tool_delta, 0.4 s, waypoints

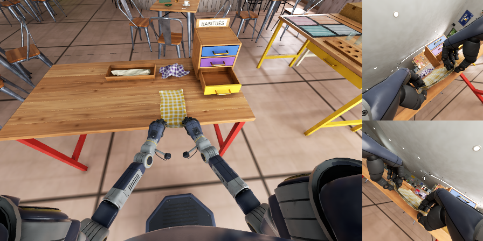R 23 661 440, -32 66 68, -28 -75 60, 7, tips 16 39 122, 21 61 125, 4 62 125, -13 57 121, -27 59 109. L -98 659 428, 19 67 72, -17 75 -64, 0, tips 16 -45 120, 21 -60 124, 5 -59 123, -12 -57 122, -28 -59 110. Base. Head -6 54. Camera 663, 0 81 58, 100 0 0

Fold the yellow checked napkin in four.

R501501497498500500496t499502502i500500500m500492500r500494501l500494500 L502500498502500500500t501489494i499515495m499506499r500503500l501503500 B500500500
